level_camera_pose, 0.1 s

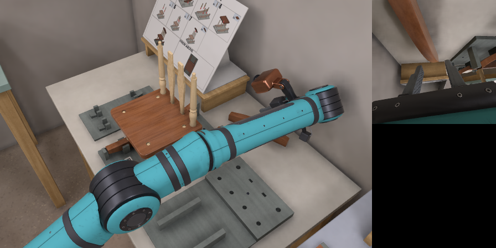R 232 739 716, -55 69 46, -60 5 -80, 46. Base. Camera 1514, 0 73 68, 100 0 0
R558685429445569546440505420046 B500500500

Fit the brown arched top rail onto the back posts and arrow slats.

hold
